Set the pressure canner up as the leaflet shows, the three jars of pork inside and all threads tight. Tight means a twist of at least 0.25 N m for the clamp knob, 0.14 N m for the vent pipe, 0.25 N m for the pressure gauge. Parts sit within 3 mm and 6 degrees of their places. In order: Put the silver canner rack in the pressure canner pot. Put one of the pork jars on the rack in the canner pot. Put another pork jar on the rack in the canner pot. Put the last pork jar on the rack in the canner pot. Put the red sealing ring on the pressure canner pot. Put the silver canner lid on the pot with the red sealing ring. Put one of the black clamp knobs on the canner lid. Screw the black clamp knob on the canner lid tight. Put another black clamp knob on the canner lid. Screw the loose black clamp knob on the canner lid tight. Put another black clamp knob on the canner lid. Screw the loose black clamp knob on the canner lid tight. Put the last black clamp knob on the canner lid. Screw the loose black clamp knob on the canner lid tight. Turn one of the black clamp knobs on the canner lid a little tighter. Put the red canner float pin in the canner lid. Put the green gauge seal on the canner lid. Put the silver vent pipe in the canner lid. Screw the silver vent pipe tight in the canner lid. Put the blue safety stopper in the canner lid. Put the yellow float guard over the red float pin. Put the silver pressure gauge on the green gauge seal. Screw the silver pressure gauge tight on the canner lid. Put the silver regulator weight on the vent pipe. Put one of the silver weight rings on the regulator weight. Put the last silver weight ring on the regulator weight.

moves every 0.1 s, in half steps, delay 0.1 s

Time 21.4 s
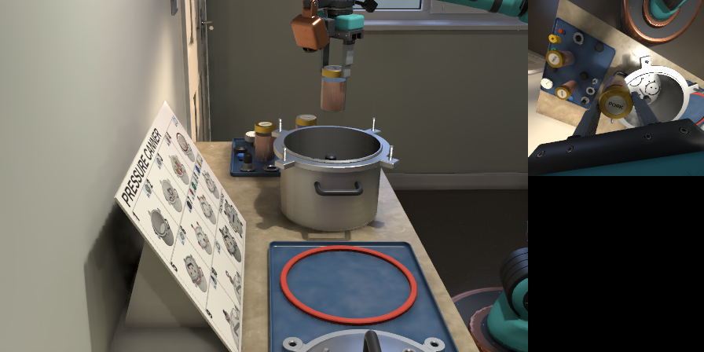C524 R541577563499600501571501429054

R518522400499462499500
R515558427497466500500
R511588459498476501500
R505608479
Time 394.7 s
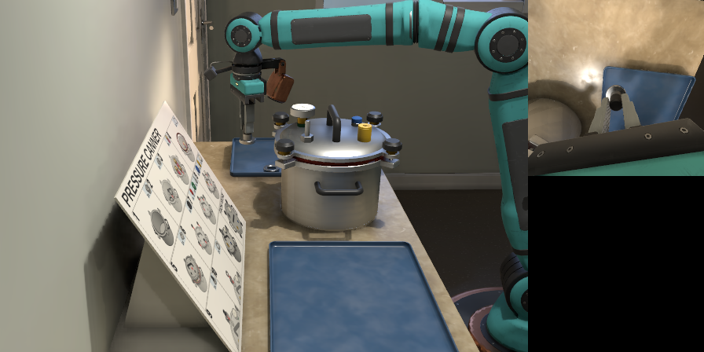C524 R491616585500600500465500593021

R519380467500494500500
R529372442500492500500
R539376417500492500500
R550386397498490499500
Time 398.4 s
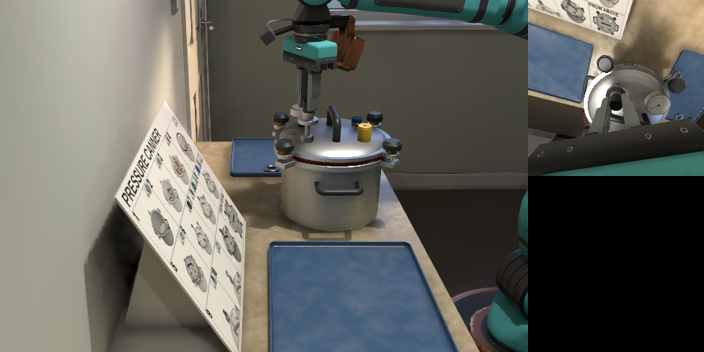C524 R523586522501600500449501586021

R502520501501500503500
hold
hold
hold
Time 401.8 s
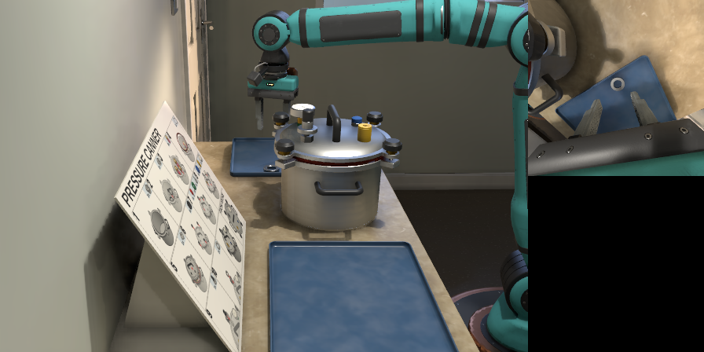C524 R507623584500600500404500527052

R502582499
R503550497
hold
hold
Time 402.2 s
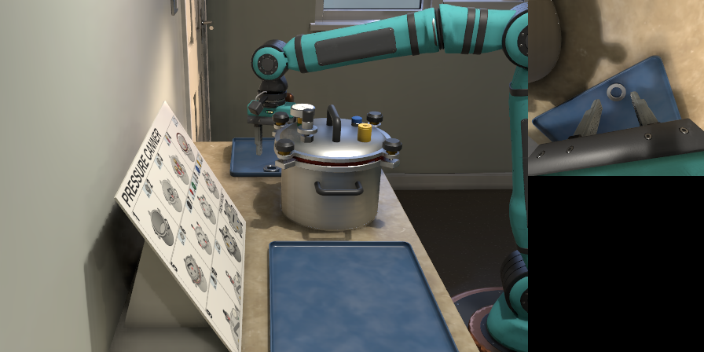C524 R506635584500600500403500524052

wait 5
R501496498
hold
hold
R502514500
R500530502
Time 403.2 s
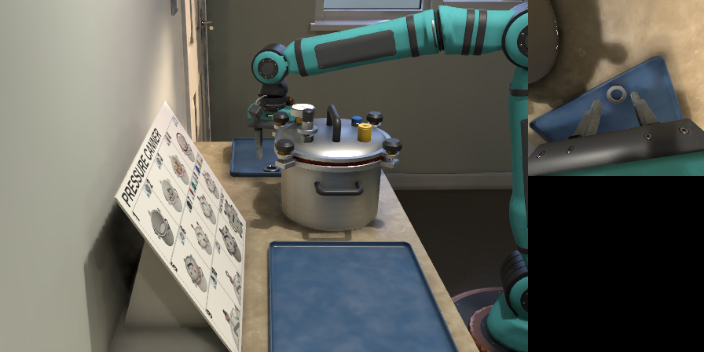C524 R506636584500600500403500524052

R500542502
R500542502
R502530500
hold
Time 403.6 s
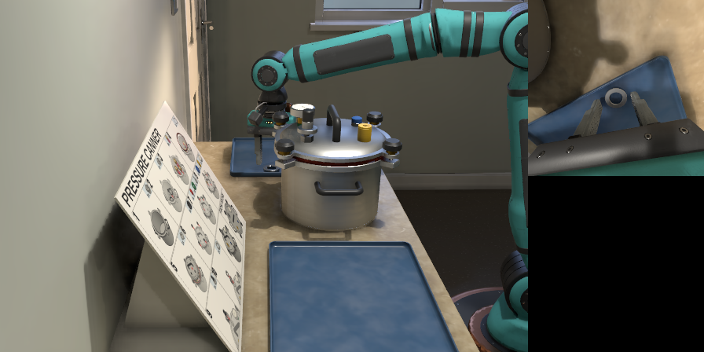C524 R506642585500600500403500524052

hold
hold
R501498498500500502460
R502498500500500502460
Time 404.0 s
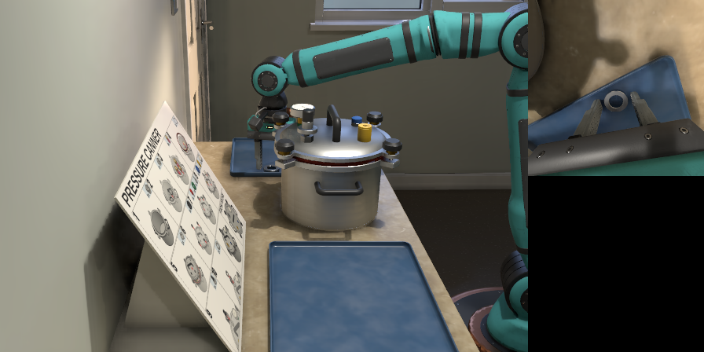C524 R506643584500600500403500524048

R502498500500500502461
hold
R502494500
R502476500
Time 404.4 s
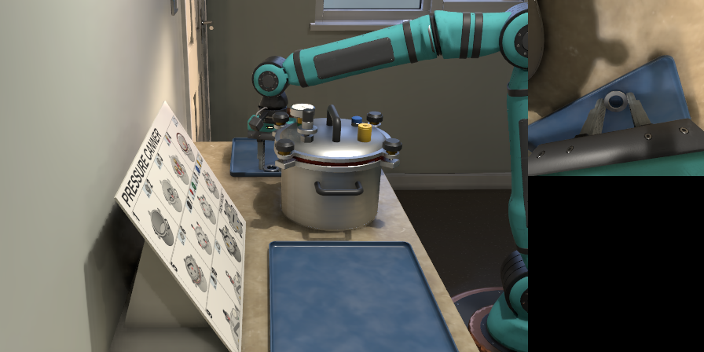C524 R506643585500600500403500524039

R501454498
R501428498
R501412498
R501412498
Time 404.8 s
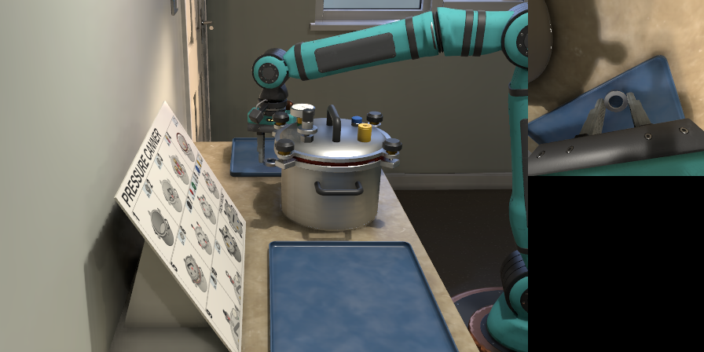C524 R506636585499600500403499524039

R502422500
R502446500
hold
hold
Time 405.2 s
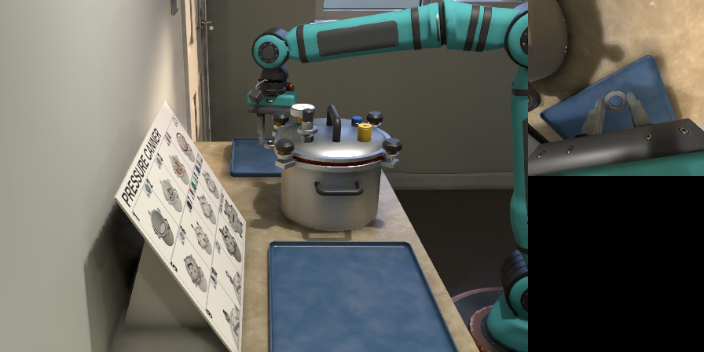C524 R506626585499600500403499524039

hold
hold
hold
R501474496500494500500
R502450491500486500500
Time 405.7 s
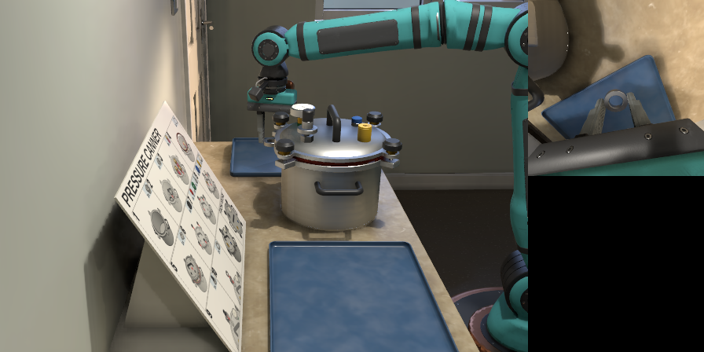C524 R506625585500600500403500524039

R506416482500474500500
R510392471500464500500
R516374454500456500500
R521370438500450500500
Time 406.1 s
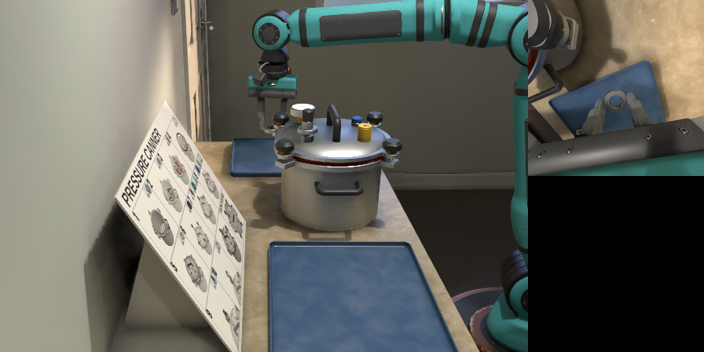C524 R507612581499600500400499509039

R525374418500448500500
R528382399500446500500
R529390387500448500500
R532400379500448500500
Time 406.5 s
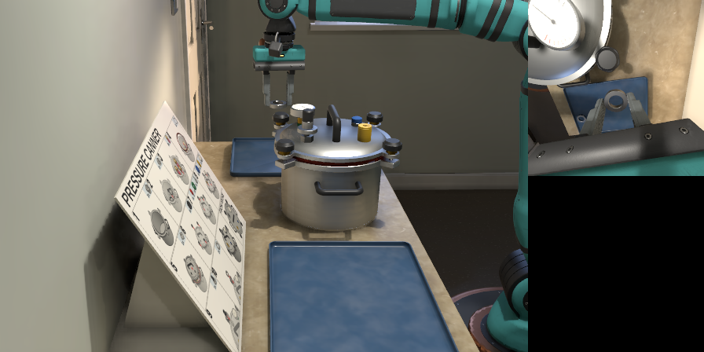C524 R510594568499600501402500481039

R536410373498448500500
R540418368498446500500
R543426365498446499500
R542432362500446500500
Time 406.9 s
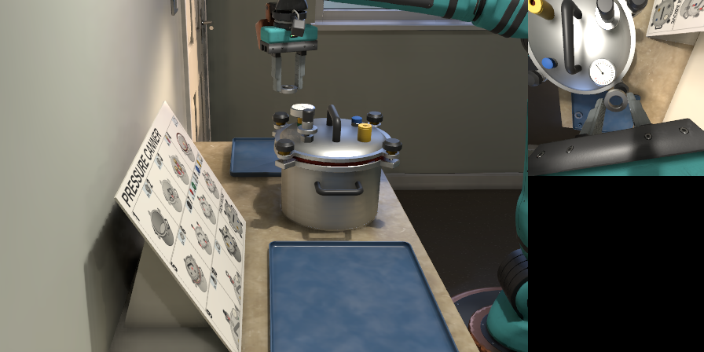C524 R516581549499600500410500455039

R543444360498448499500
R541458364498450499500
R536488384498456499500
R528520410498462499500
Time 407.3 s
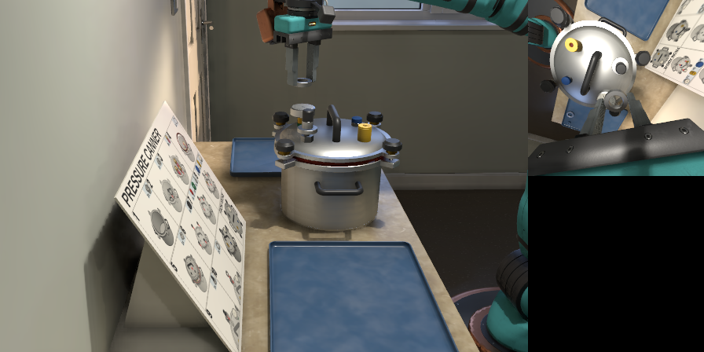C524 R521574529500600501425500434039

R516544442499472499500
R510552470
R505540487
R503522497499496501500
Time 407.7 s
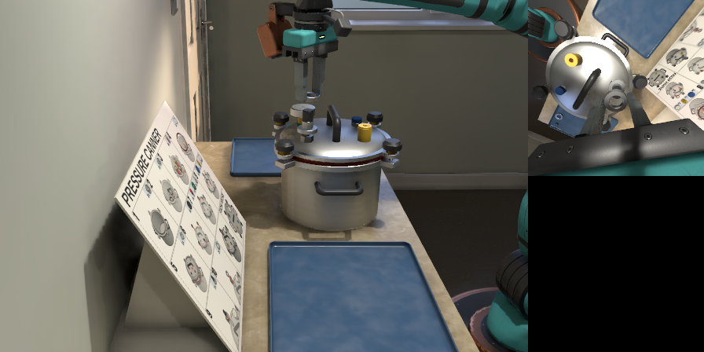C524 R523581522500600500434500425039

hold
hold
hold
hold
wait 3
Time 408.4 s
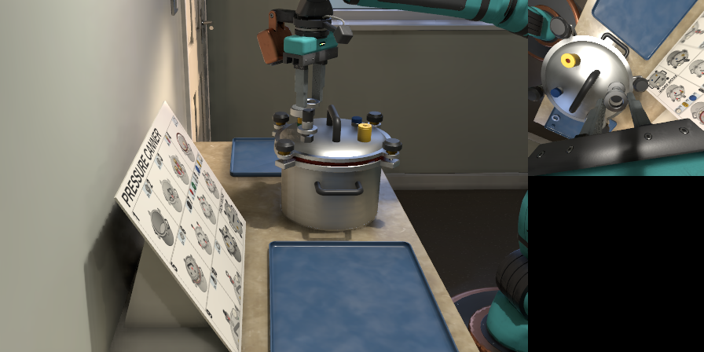C524 R523582522500600500434500425039

hold
R501506502
R500514503
R500520503
R500522503
R501526502
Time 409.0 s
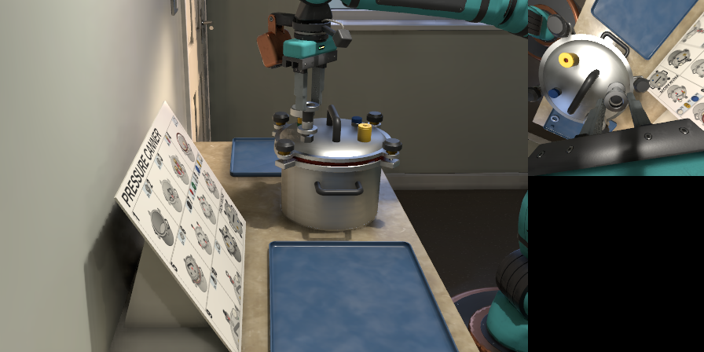C524 R523585522500600500434500425039

R501532502
R503536500
R503536500
R503530500
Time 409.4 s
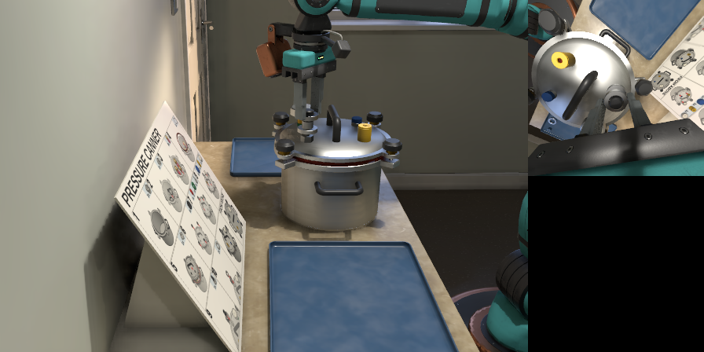C524 R523590522500600500434500425039

R502524499
hold
hold
hold
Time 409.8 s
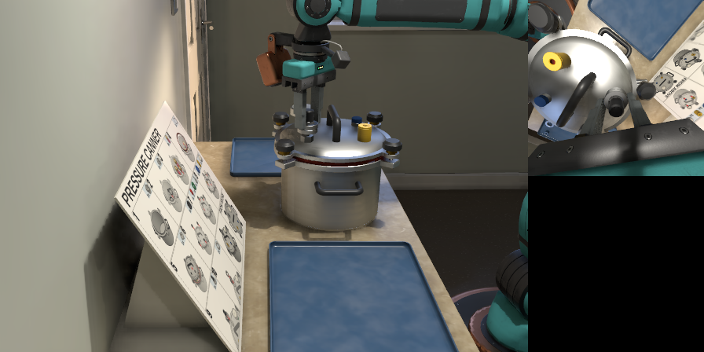C524 R523593522500600500434500425039

hold
R501500502500500500515
R501500502500500500511
hold
hold
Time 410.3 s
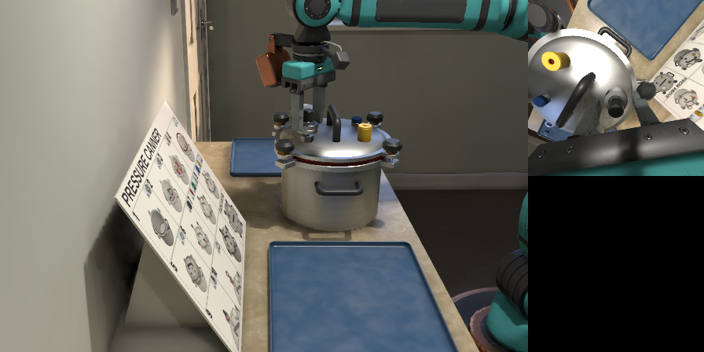C524 R523594522500600500434500425050

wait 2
R503476500
R501452502
R503420503501498502500
R502400509500496500500
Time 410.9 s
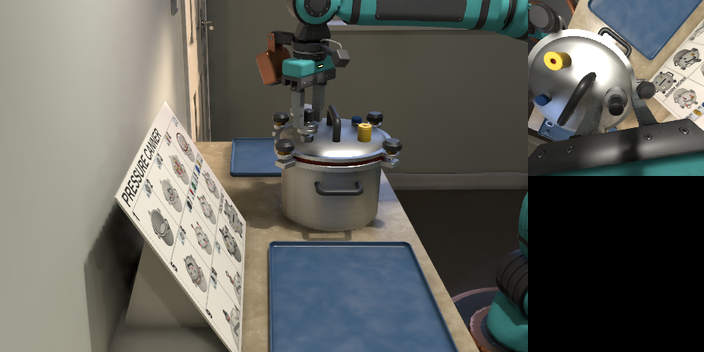C524 R523590522500600500434500425050

R509400526500492500500
R517414551500486500500
R528446583500482500500
R537476612500478500500
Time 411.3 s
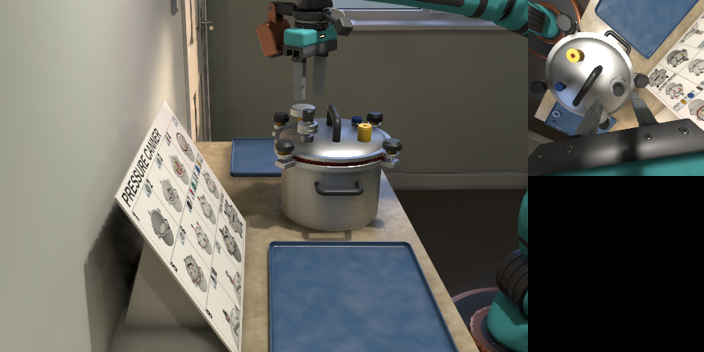C524 R524576526500600500438500422050

R545504630500476500500
R550522637502476499500
R551534639502476499500
R552542638503474501500
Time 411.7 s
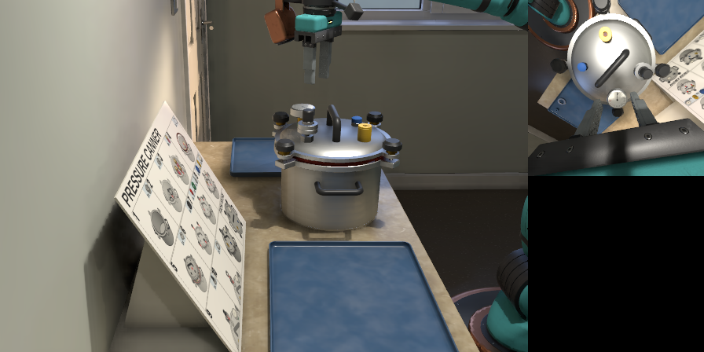C524 R530577545500600499448499415050

R549550636503474501500
R546554637503474501500
R544560635502474499500
R543566635502474499500
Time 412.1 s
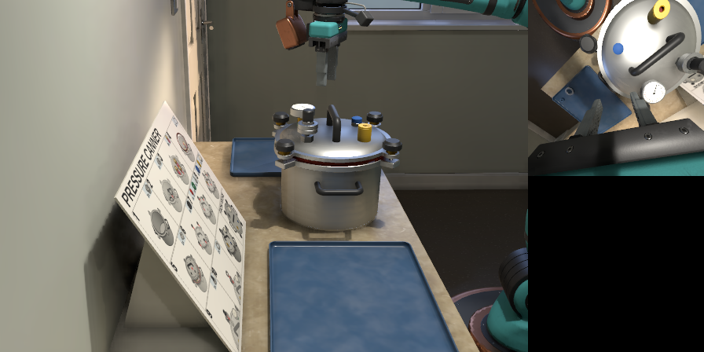C524 R537584565500600500459500409050

R544572634500474500500
R546576630500474500500
R545580628503474501500
R541584625503474501500
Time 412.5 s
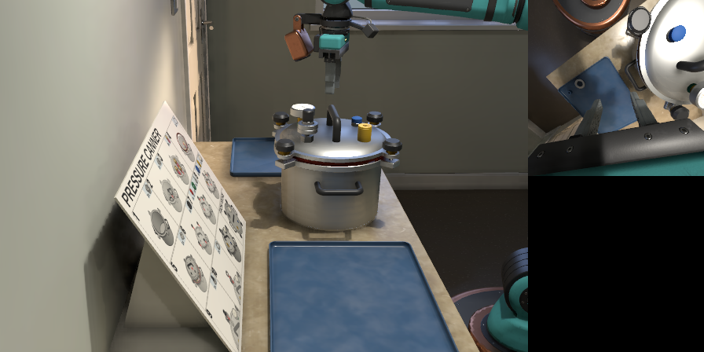C524 R543594585500600499472499404050

R539592620502474499500
R536600615502474500500
R533610603502474500500
R529618590502476500500
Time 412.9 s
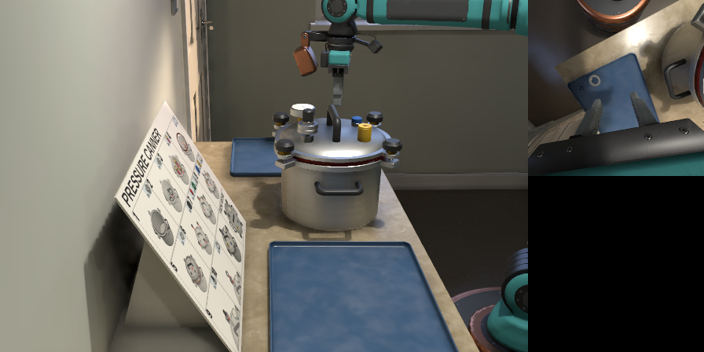C524 R548608603500600499485499401050

R524626571502476500500
R515628553502478500500
R510612533502482500500
R505586518502488500500
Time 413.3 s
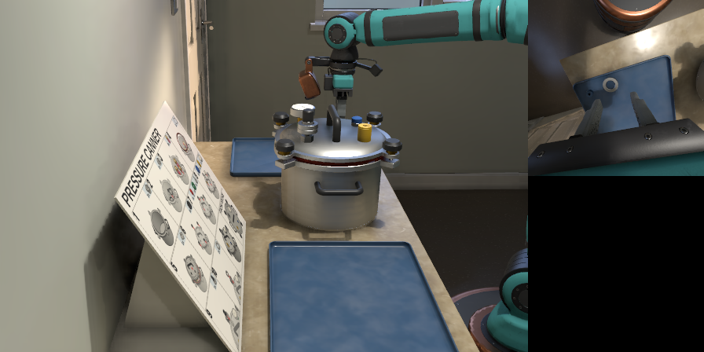C524 R551627614500600499497499400050

R504552508
R502526502502496502500
R502510500
hold
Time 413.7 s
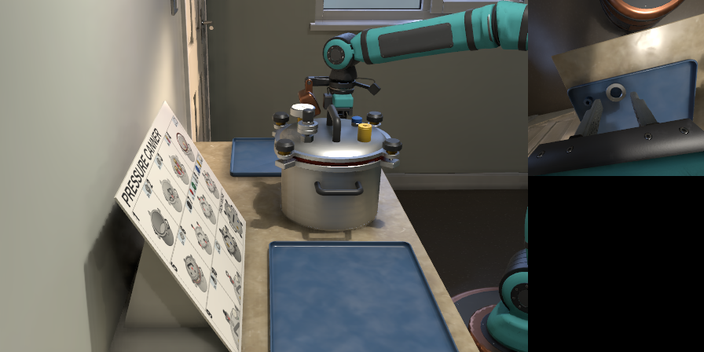C524 R552636616500600500501500400050

R502498500500500500500
hold
hold
R504514498
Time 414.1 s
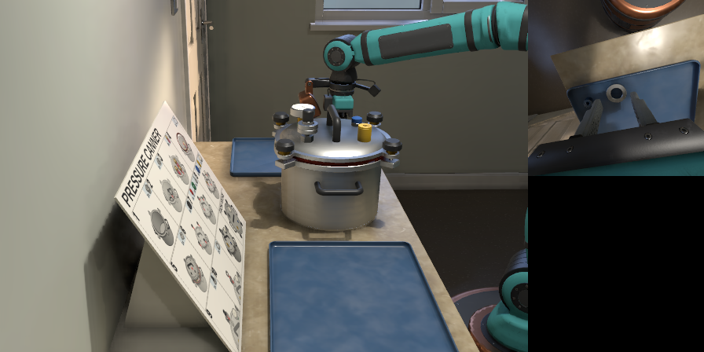C524 R552636616500600500502500400050

R506530498
R504542498
R504540498
R502530498
